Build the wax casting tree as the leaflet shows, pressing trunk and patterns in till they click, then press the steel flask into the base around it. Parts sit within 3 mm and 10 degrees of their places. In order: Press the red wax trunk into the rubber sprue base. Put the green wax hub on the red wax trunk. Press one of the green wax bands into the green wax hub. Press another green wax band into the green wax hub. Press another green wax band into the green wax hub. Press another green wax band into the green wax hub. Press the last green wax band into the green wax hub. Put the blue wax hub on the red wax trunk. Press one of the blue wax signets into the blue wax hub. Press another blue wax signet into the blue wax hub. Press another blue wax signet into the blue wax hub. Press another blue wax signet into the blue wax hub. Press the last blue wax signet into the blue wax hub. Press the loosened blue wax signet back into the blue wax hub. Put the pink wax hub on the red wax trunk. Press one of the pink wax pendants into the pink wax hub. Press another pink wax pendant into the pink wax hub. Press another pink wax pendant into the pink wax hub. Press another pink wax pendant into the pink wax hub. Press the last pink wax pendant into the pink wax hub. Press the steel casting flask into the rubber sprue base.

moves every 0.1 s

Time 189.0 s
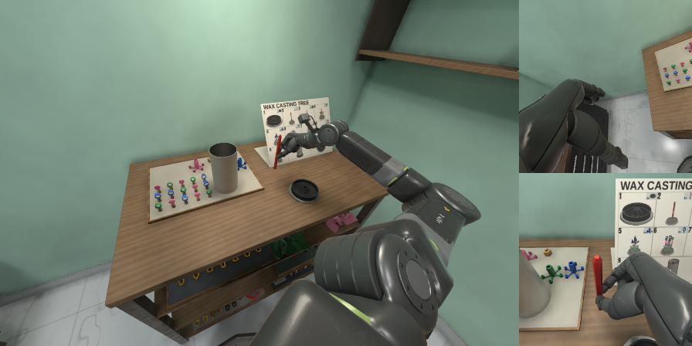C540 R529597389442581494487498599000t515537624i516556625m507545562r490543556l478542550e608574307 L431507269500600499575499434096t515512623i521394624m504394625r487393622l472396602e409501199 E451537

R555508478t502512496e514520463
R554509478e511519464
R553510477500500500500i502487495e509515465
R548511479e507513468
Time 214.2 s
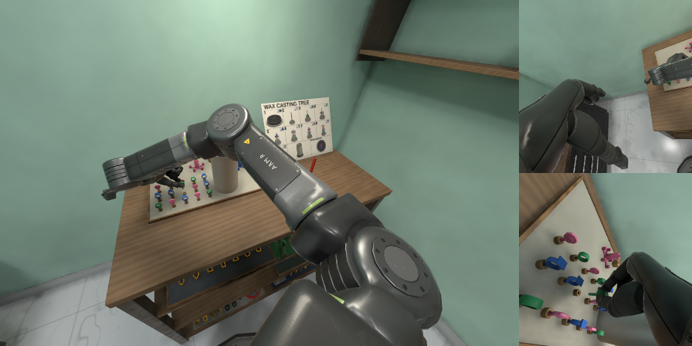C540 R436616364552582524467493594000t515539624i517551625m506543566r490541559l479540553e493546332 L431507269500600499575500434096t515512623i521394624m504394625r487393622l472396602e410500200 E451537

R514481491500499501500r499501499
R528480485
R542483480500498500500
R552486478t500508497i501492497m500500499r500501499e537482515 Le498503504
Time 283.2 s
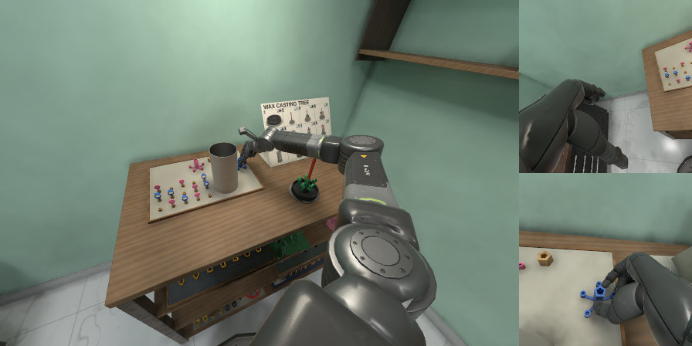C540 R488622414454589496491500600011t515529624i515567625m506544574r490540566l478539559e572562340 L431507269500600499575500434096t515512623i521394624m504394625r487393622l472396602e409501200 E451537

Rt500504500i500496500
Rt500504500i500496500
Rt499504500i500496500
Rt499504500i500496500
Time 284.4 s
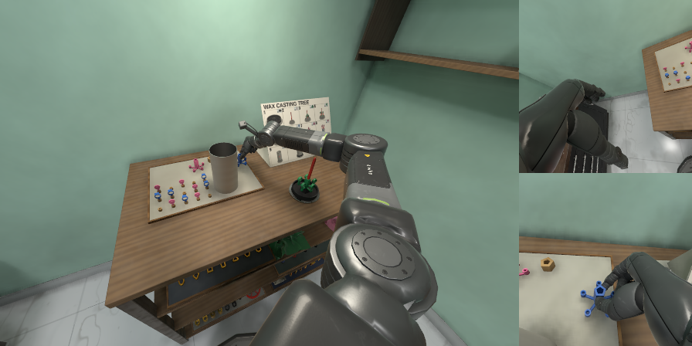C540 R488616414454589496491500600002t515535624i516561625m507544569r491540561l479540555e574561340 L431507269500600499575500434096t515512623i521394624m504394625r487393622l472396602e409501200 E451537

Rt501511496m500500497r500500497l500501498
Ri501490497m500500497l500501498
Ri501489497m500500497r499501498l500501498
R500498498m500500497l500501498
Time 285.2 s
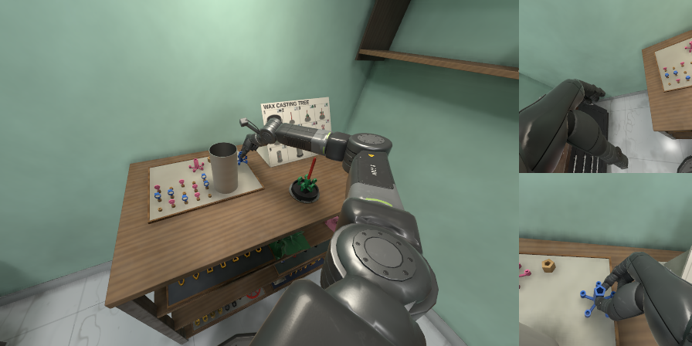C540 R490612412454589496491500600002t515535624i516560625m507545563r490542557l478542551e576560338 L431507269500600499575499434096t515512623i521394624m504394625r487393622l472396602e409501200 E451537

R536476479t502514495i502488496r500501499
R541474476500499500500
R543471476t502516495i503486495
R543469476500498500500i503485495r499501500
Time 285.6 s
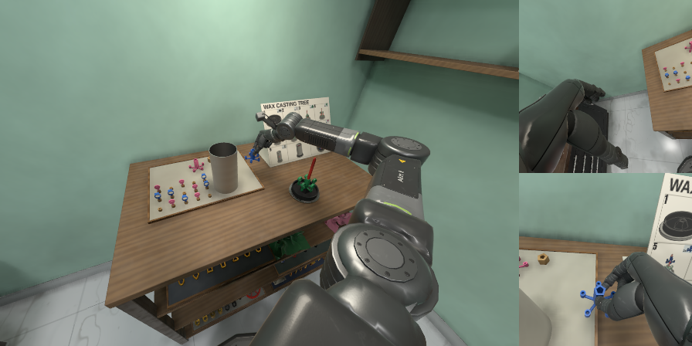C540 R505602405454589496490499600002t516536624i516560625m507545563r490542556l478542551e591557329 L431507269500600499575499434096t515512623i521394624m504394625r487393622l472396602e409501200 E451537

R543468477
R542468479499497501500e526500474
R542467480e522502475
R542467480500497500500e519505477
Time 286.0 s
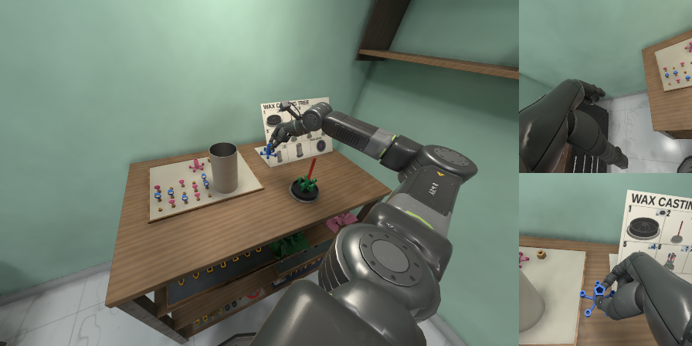C540 R521590397453588495488500599002t516536624i517561625m507545563r489543556l478542551e603557317 L431507269500600499575499434096t515512623i521394624m504394625r487393622l472396602e409501200 E451537

R543467480e516503478
R544467480500498500500e515503478
R545471479499498500500e514503477
R545473478500497501500e513504477
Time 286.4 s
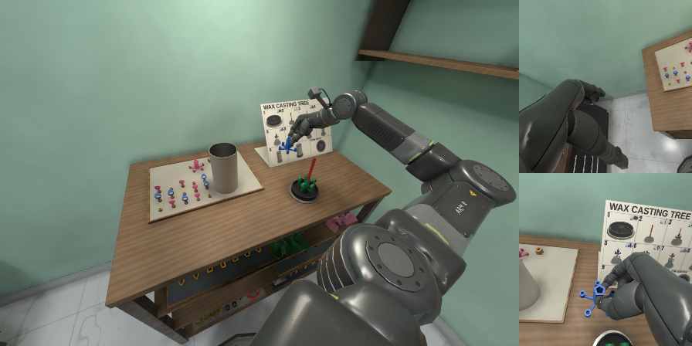C540 R538578389454588494485499599002t516536624i517561625m507545563r489543556l478542551e610559306 L431507269500600499575500434096t515512623i521394624m504394625r487393622l472396602e409501200 E451537

R546480475e512506476
R545485473500498500500
R539497474
R530506478
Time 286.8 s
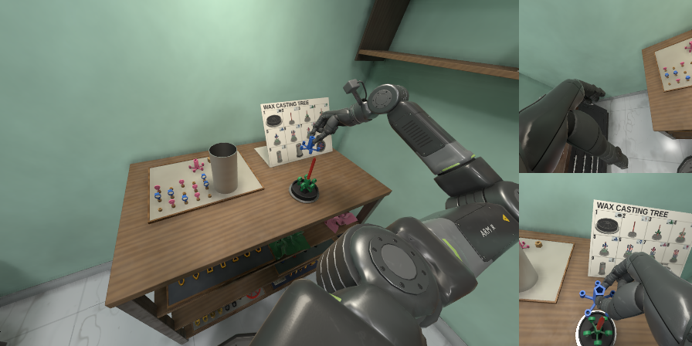C540 R555572380454588493483499599002t516536624i517561625m507545563r489543556l478542551e616561294 L431507269500600499575500434096t515512623i521394624m504394625r487393622l472396602e409501200 E451537

R517513487
R507514494
R501511498
hold
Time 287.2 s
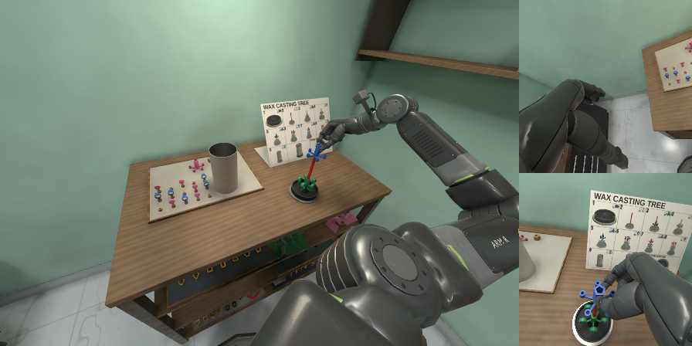C540 R560577377454588492483500598002t516536624i517561625m507545563r489543556l478542551e617563288 L431507269500600499575500434096t515512623i521394624m504394625r487393622l472396602e409501200 E451537

hold
hold
R500501498500501500500
R500503498500502501500t503515494
R500506498
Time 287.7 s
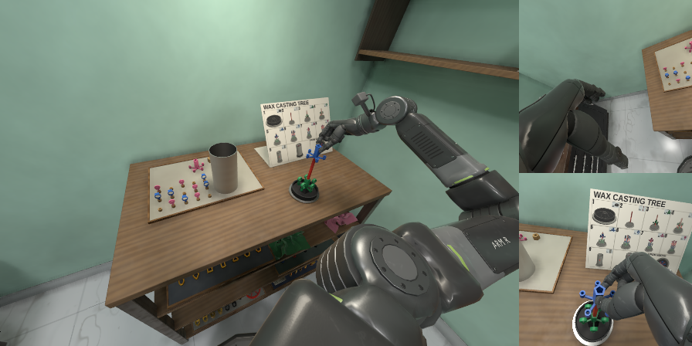C540 R559578377454588493484500599002t516536624i517561625m507545563r489543556l478542551e618563288 L431507269500600499575500434096t515512623i521394624m504394625r487393622l472396602e409501200 E451537

R500508499
R500516499
R500525499e500508498
R501535498
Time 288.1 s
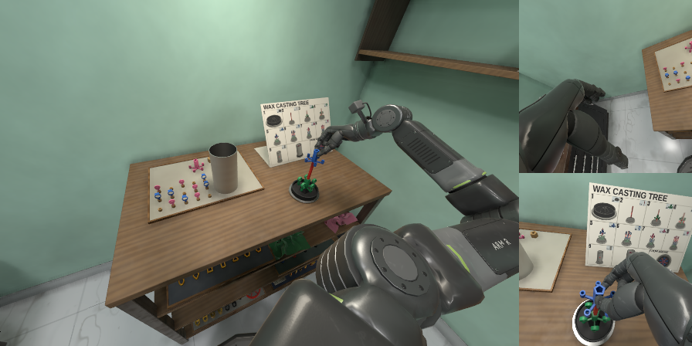C540 R559582377453588493484500599002t517536624i517561625m507545563r489543556l478542551e618564286 L431507269500600499575500434096t515512623i521394624m504394625r487393622l472396602e409501200 E451537

R500539498
R501540498
R500536498
R500528498
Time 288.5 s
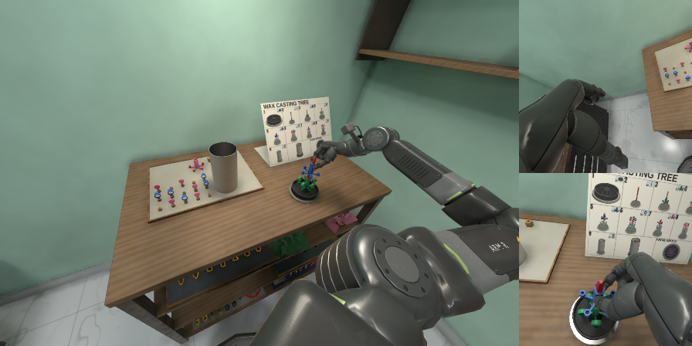C540 R560599377453588493484500599002t516536624i517561625m507545563r489543556l478542551e618567283 L431507269500600499575500434096t515512623i521394624m504394625r487393622l472396602e409501200 E451537

R500519498
R500510498
hold
R500499499
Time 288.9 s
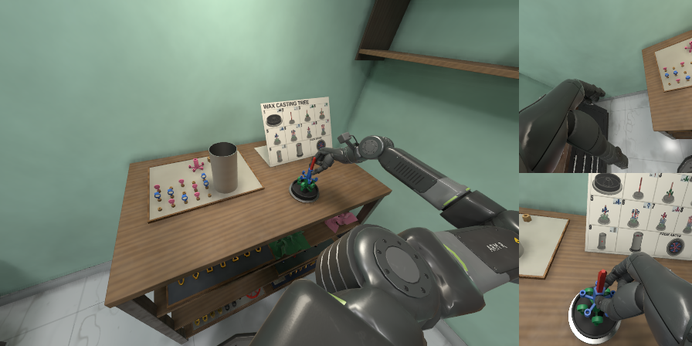C540 R560604376453588493484499599002t516536624i517561625m507545563r489543556l478542551e618568283 L431507269500600499575500434096t515512623i521394624m504394625r487393622l472396602e409501200 E451537

R500498499
hold
hold
hold
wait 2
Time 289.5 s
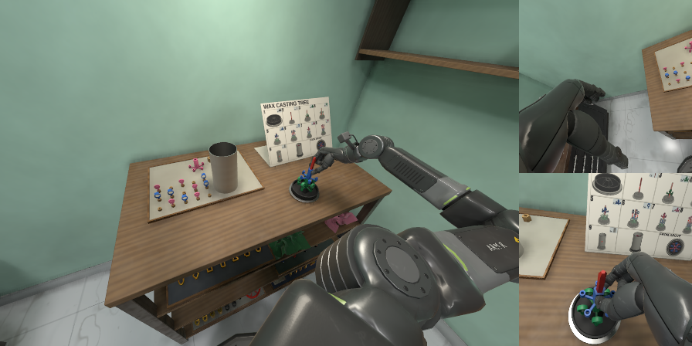C540 R560603377453588493484499599002t516536624i517561625m507545563r489543556l478542551e618568283 L431507269500600499575500434096t515512623i521394624m504394625r487393622l472396602e409501200 E451537

R500499499
hold
Rt503514495i502484494
hold
R500499499
hold
Rt501508498i500492498
Rt500501500i500501500
Rt500499500
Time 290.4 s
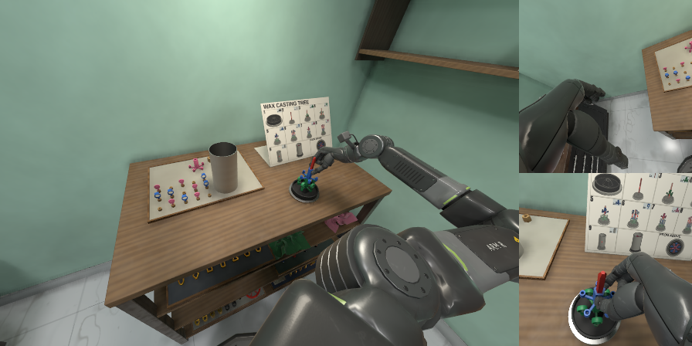C540 R560603377453588493484499599003t516534624i516561625m507545563r489543556l478542551e618568283 L431507269500600499575500434096t515512623i521394624m504394625r487393622l472396602e409501200 E451537

Rt500499500i500502500
Rt500498500i500502500
Rt500498500i500502500
Rt500491500i500506500m500499504r500498503l500499501
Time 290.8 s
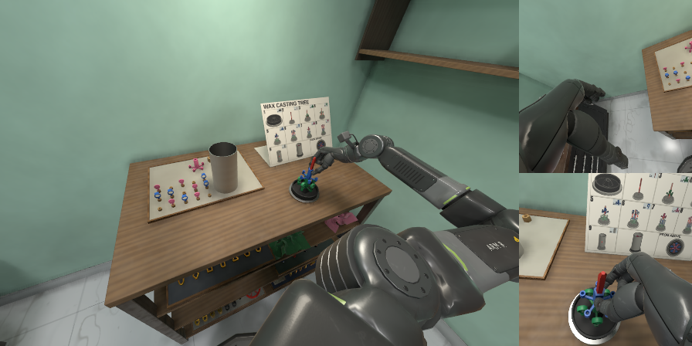C540 R559603377453588493484500599007t516532624i516564625m507545563r489543556l478542551e618568283 L431507269500600499575500434096t515512623i521394624m504394625r487393622l472396602e409501200 E451537

Rt500492500i499505500m500498507r501497504l501498505
Ri499504500m500498507r500498507l500499504
Rt499498500m499500506l500499503
R501499499m499501504r500500504l500500502
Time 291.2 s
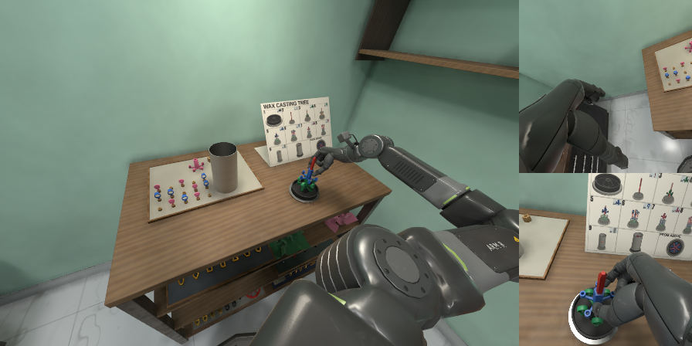C540 R559603377453588493484500599016t516525624i516569625m507543571r490540563l478540556e618568283 L431507269500600499575500434096t515512623i521394624m504394625r487393622l472396602e409501200 E451537

R501498500m500500502
R503492500t500505500i500495500m500500502r500500502l501499503e499500505
R508483500t500506499i500496499m500500501e499499505
R514472501t500502500i499499500r500500501e499498505
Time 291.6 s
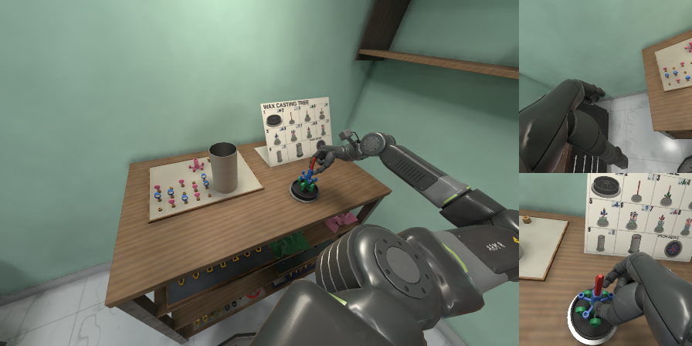C540 R561601377453588493484499599012t515528624i516566625m506543574r490540565l479539559e618568283 L431507269500600499575500434096t515512623i521394624m504394625r487393622l472396602e409501200 E451537

R519461502t500501500i500498500e499495507
R515458501501500499500t501507498i501492498m500500499r500500499l500501499
R505459499501499498500t500501500i500499500m500501500r500500501l500500501
R487470491500499497500t500505499i500495499m500500499r500500499l500501500
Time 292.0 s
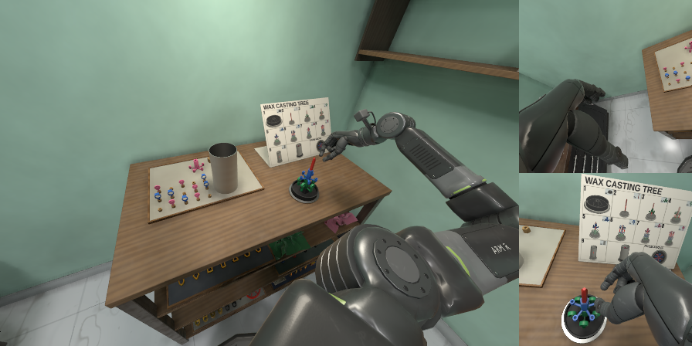C540 R566588378454588494485499599005t516532623i516562624m506543573r490540565l478539558e618566285 L431507269500600499575500434096t515512623i521394624m504394625r487393622l472396602e409501200 E451537

R470479482500499496500t499497501i499503501m500500501r500500501l500500501
R456490475501498495500t500503499i500497499m500500501r500500499l501500500
R449496472501498494500t500496501i500503501r500500501e498490510
R445501472501497494500t500497501e496492517
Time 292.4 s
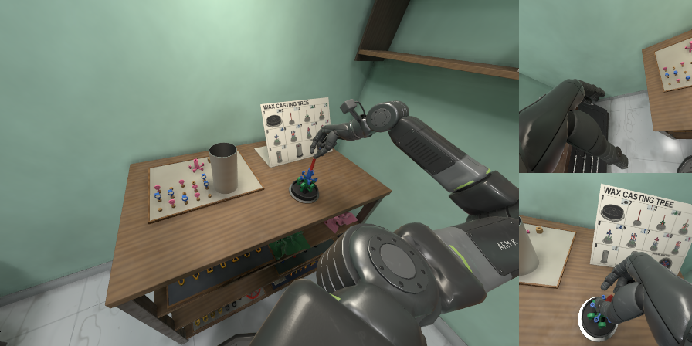C540 R551581371460592494482499598005t515532623i516562625m506543574r490540566l479539559e618561286 L431507269500600499575500434096t515512623i521394624m504394625r487393622l472396602e409501200 E451537

R445503473501498494500i499503501e493490524
R444505474501498494500e490487531
R443507476501498494500e485488540
R443508479501497494500e479491549
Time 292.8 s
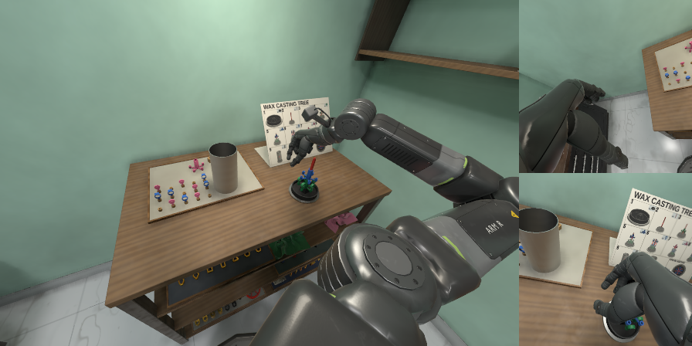C540 R530582361469595494480499598010t515529624i515565626m506543574r490540566l479539559e615557296 L431507269500600499575500434096t515512623i521394624m504394625r487393622l472396602e409501200 E451537

R443508481501497494500e472494556
R442508482502498494500e462496562
R441510483502498494500
R441510486502498494500
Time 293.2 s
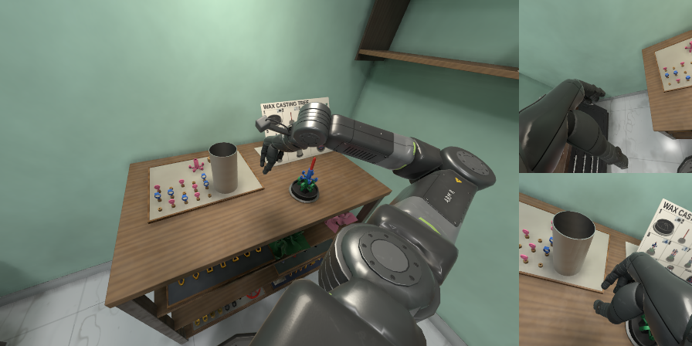C540 R510585355476597495477499597010t515529624i515565626m506543574r490540566l479539559e602555317 L431507269500600499575500434096t515512623i521394624m504394625r487393622l472396602e409501200 E451537

R441511488501498494500
R440511491501498494500
R440512493502498494500
R440513495502498494500e423507537
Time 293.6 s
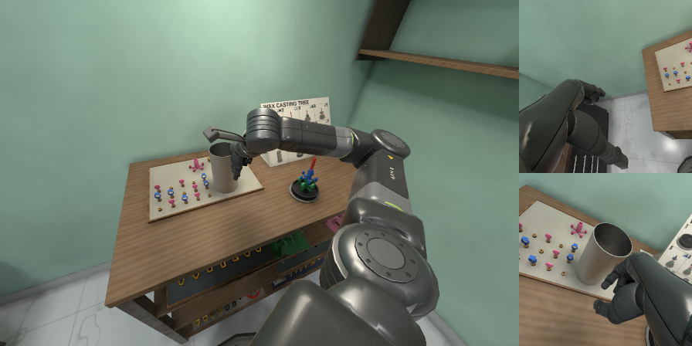C540 R485590351485599496474500596010t515529624i515565626m506543574r490540566l479539559e577558338 L431507269500600499575500434096t515512623i521394624m504394625r487393622l472396602e409501200 E451537

R441513496502498494500e425505528
R441513499502498494500
R441515501502497494500
R442517504502497494500
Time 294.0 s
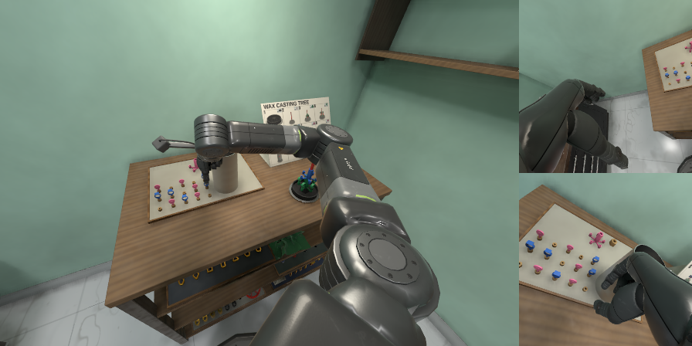C540 R465595351493600497471500596010t515529624i515565626m506543574r490540566l479539559e549560347 L431507269500600499575500434096t515512623i521394624m504394625r487393622l472396602e409501200 E451537

R444518506503498494500
R444519509502499496500e440506497
R446521511502499498500e446506493
R450524514
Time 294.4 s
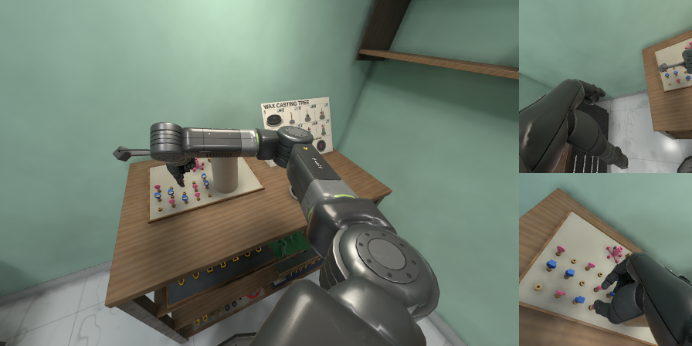C540 R440604355501600500469501595010t515529624i515565626m506543574r490540566l479539559e526562346 L431507269500600499575500434096t515512623i521394624m504394625r487393622l472396602e410501200 E451537

R456529515
R467531513
R482529507
R495520502
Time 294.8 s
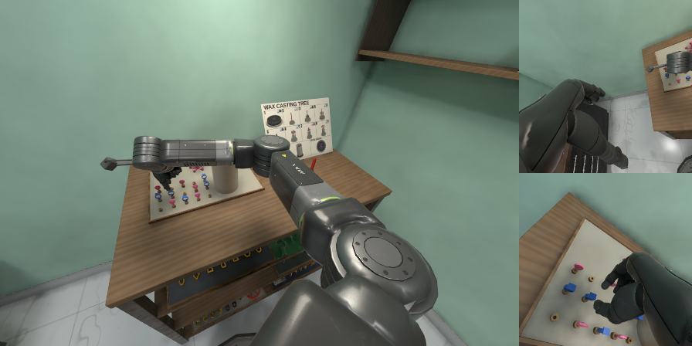C540 R426615360501600500469500595010t515529624i515565626m506543574r490540566l479539559e514568343 L431507269500600499575500434096t515512623i521394624m504394625r487393622l472396602e409501200 E451537

R500510500500500501500
hold
hold
hold
R501507498
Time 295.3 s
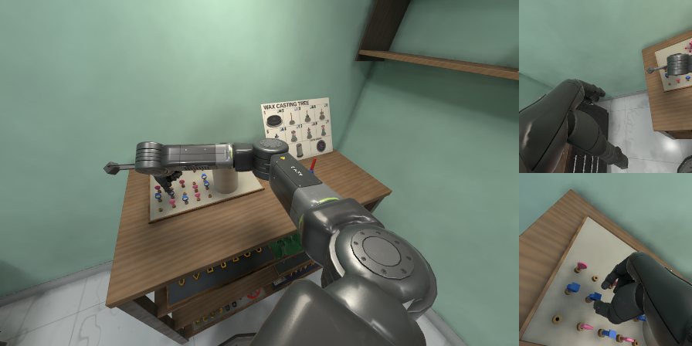C540 R426618360500600500469500595010t515529624i515565626m506543574r490540566l479539559e514569343 L431507269500600499575500434096t515512623i521394624m504394625r487393622l472396602e409501200 E451537

R501513498
R501517498
R500515499
R501511498e495504498
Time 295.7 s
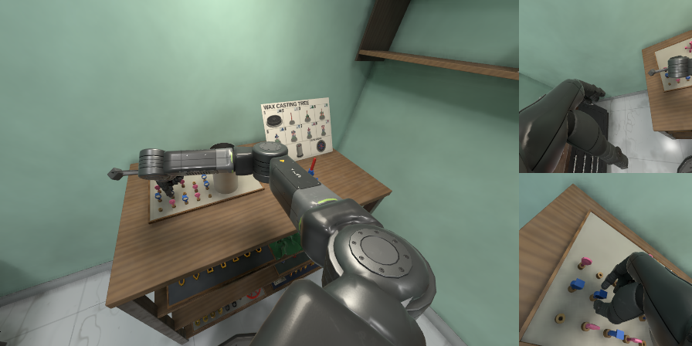C540 R426624360500600500469500595010t515529624i515565626m506543574r490540566l479539559e514572342 L431507269500600499575500434096t515512623i521394624m504394625r487393622l472396602e409501200 E451537

Re496500499
hold
Rt500504500i500497500
Rt500506500i501494500
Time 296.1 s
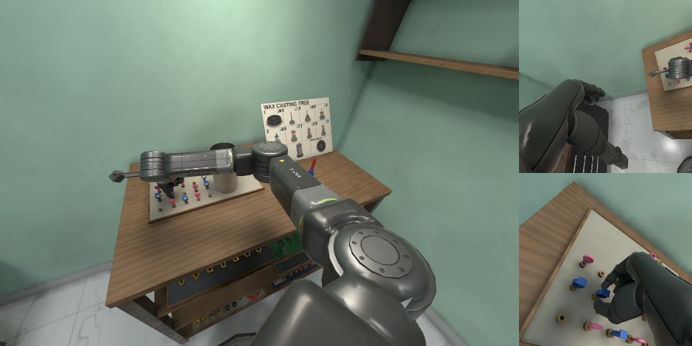C540 R426625360500600500469500595009t515530625i515564626m506543574r490540566l479539559e514571342 L431507269500600499575500434096t515512623i521394624m504394625r487393622l472396602e409501200 E451537

Rt500506500
Rt500505500i501494500
Rt500505500i501494500
Rt500505500i501494500
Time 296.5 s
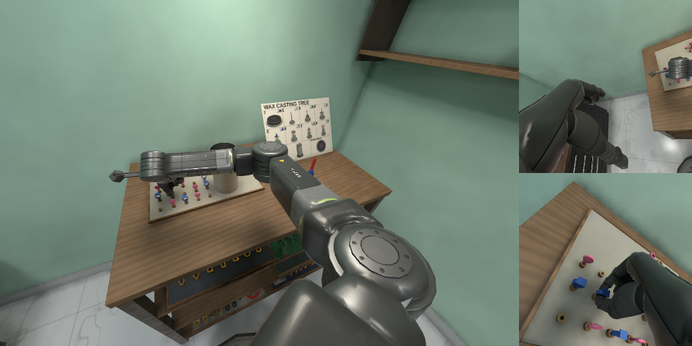C540 R426625360500600500469500595000t515537625i516557626m506543574r490540566l479539559e514571342 L431507269500600499575500434096t515512623i521394624m504394625r487393622l472396602e409501200 E451537

Rt500505500i501494500
Rt500505500
Rt500506498i500494498m500500499r500500499
Rt501511495i501488495m500500497r500500497l500500498
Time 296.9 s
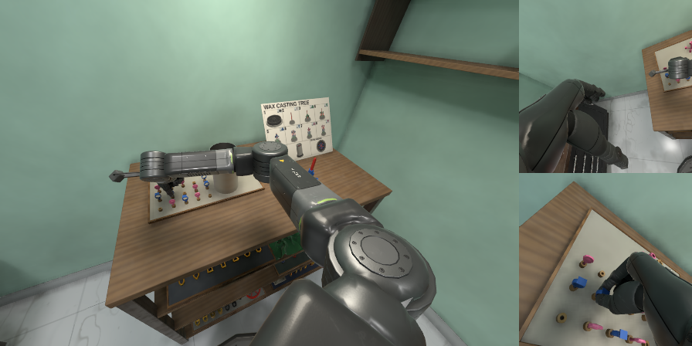C540 R426625360500600500469500595000t515540625i517553626m506544574r490540566l479539559e514571342 L431507269500600499575500434096t515512623i521394624m504394625r487393622l472396602e409501200 E451537

R500498499t502515494i503484494
R500492499i503486494m500500497r500500497l501500497
R500484498m500500497r500500497
R500480498m500500497r500500497l501501498
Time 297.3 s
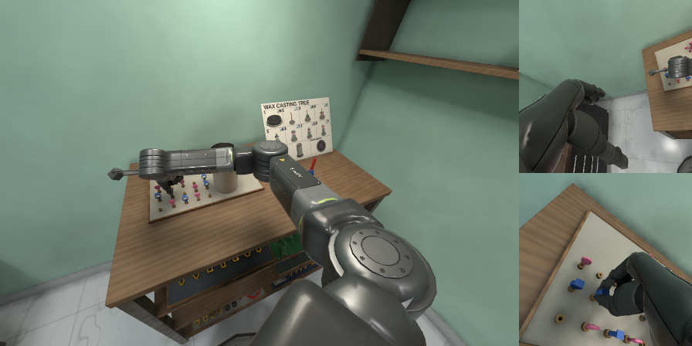C540 R426622360500600500469500595000t515541624i520551625m506544570r490540562l479539556e514570342 L431507269500600499575500434096t515512623i521394624m504394625r487393622l472396602e409501200 E451537

R501481498m500500497r500500497l500500498
R501488499m500500497r500500497l500500498
Rm500500497l500500498
Rt502514495m500500497r500501497l500501498
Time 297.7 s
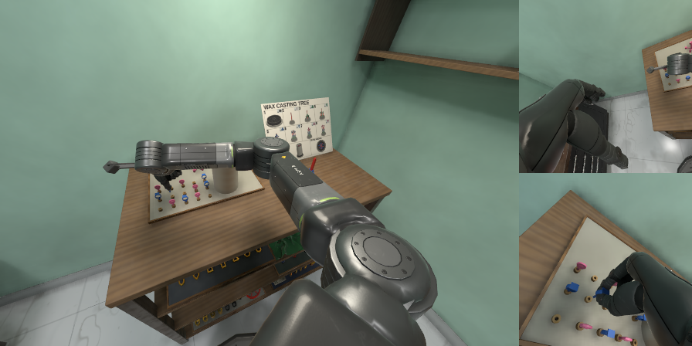C540 R426617360500600500469500595000t515541624i519551625m506544566r490540559l479539554e514568343 L431507269500600499575500434096t515512623i521394624m504394625r487393622l472396602e409501200 E451537

R500500498m500500497l500501498
Rt503514495m500501498
Rr499501499l500501499
R501498498m500501499
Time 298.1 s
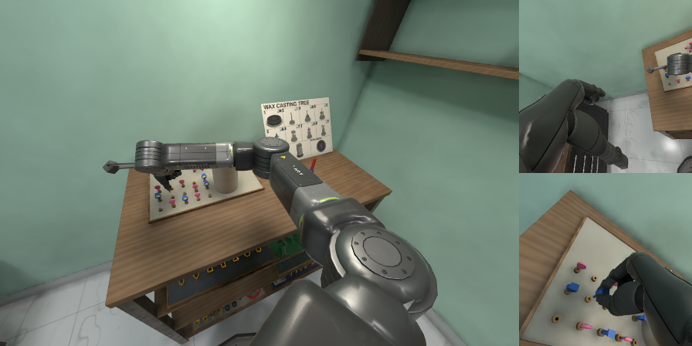C540 R426617360500600500469500595000t516541624i519551625m506544563r490541557l479541552e514568343 L431507269500600499575500434096t515512623i521394624m504394625r487393622l472396602e409501200 E451537

R502488498r500502499l500501499
R504474497
R511460496e507481504
R521452494t503514495
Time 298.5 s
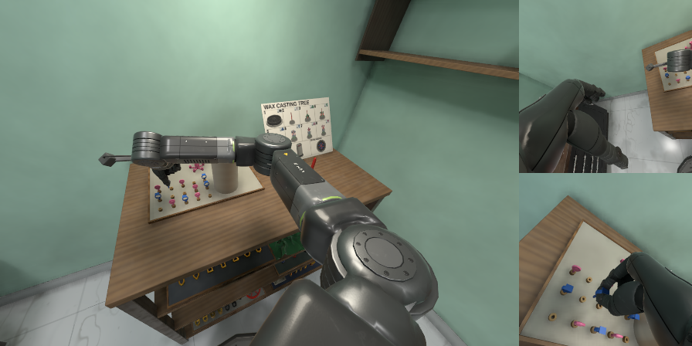C540 R428609359500600500469500595000t516541624i519551625m506545562r490543556l478542551e516565344 L431507269500600499575500434096t515512623i521394624m504394625r487393622l472396602e410501200 E451537

R532452495501501500500
R538455495
R544460498
R548465500t503514495
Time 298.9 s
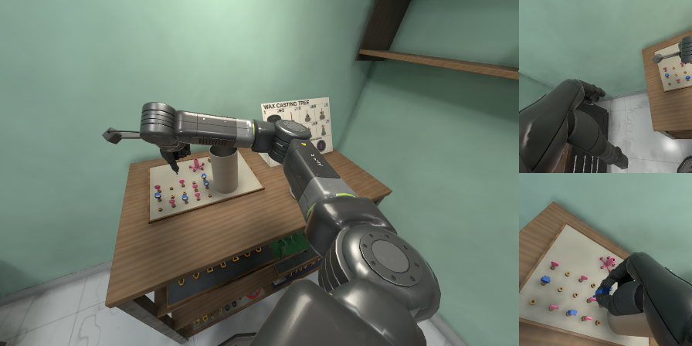C540 R441591358499600501469499595000t516541624i519551625m506545562r490543556l478542551e527557347 L431507269500600499575500434096t515512623i521394624m504394625r487393622l472396602e410501200 E451537

R552469502
R554473503500501499500e545490501
R555476505501501499500e545491498
R556479507t504514495e547493495
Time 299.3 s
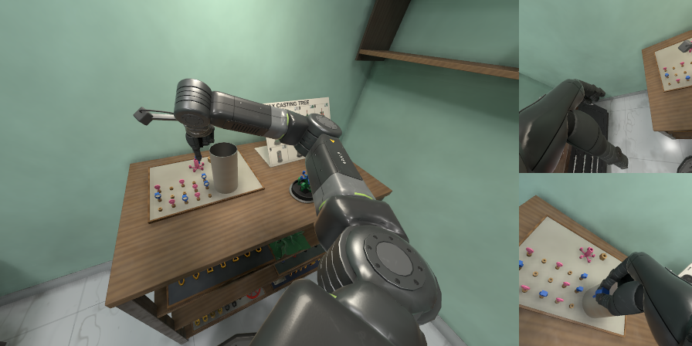C540 R459581360500600501470498595000t516541624i519551625m506545562r490543556l478542551e546553347 L431507269500600499575499434096t515512623i521394624m504394625r487393622l472396602e409501200 E451537

R557483509
R557486510500501500500
R557489511501501500500
R556491512
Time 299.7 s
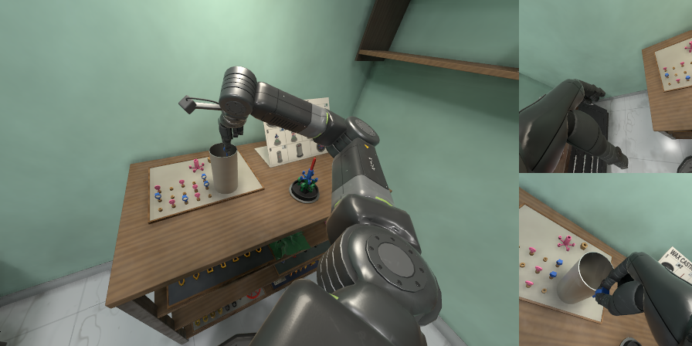C540 R481575364500600502471498596000t517541624i519551625m506545562r490543556l478542551e567553342 L431507269500600499575500434096t515512623i521394624m504394625r487393622l472396602e409501200 E451537

R557493513
R558495513
R558497514501501499500
R557499515
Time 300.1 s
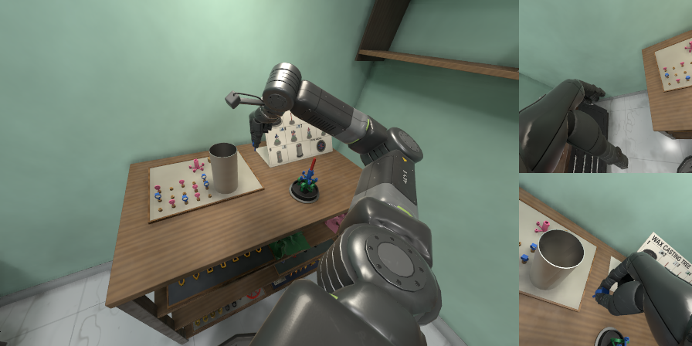C540 R503573370500600503471497596000t517541624i519551625m506545562r490543556l478542551e587555332 L431507269500600499575499434096t515512623i521394624m504394625r487393622l472396602e409501200 E451537

R556501515
R557503515501501500500e535506468
R557505515e529507469
R557507516
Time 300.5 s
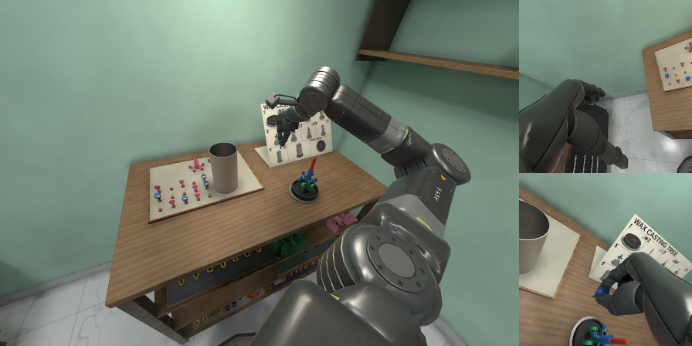C540 R525574376500600504472496596000t517541624i519551625m506545562r490543556l478542551e602557318 L431507269500600499575499434096t515512623i521394624m504394625r487393622l472396602e409501200 E451537

R556509515501501499500
R555513514
R555516514
R553520512501500500500t504514495e513506476
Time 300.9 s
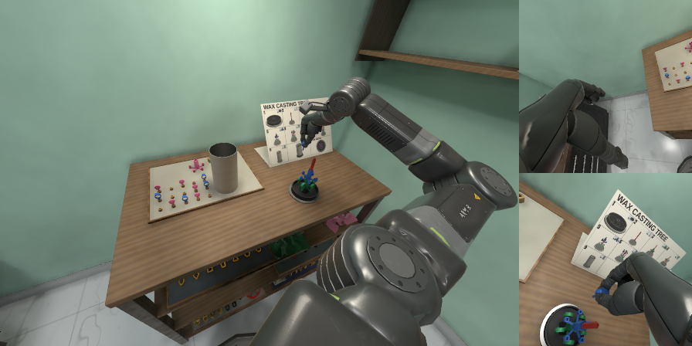C540 R550579383501600505473495596000t517541624i519551625m506545562r490543556l478542551e611559305 L431507269500600499575500434096t515512623i521394624m504394625r487393622l472396602e409501200 E451537

R546526507502501500500
R535531501
R518536494
R504538489
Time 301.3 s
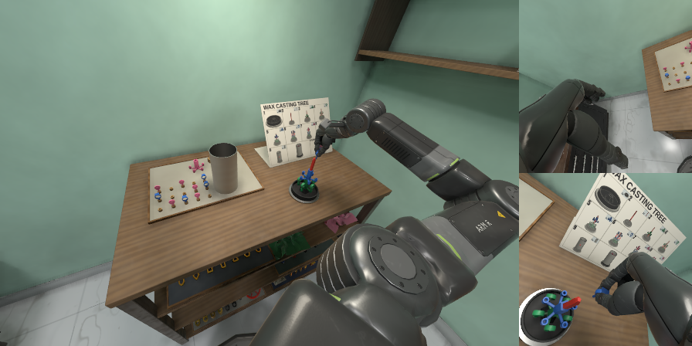C540 R564591385501600506474494596000t517541624i519551625m506545562r490543556l478542551e615561295 L431507269500600499575500434096t515512623i521394624m504394625r487393622l472396602e409501200 E451537

R497534489t504514494e501504495
R498527493
R500515497
R500506499t499513495
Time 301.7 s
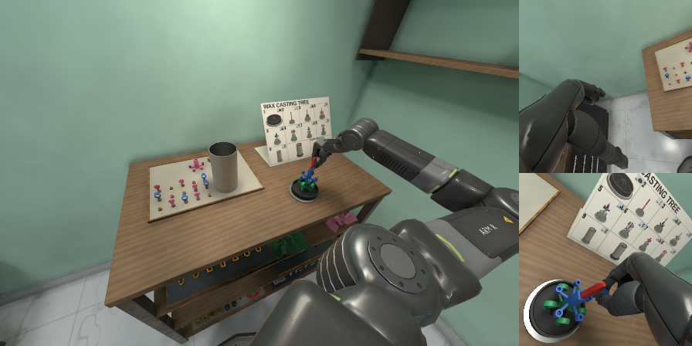C540 R564600382501600507474494596000t518541624i519551625m506545562r490543556l478542551e617562291 L431507269500600499575499434096t515512623i521394624m504394625r487393622l472396602e409501200 E451537

hold
hold
Rt502513495
R500500498500499500500t503513495
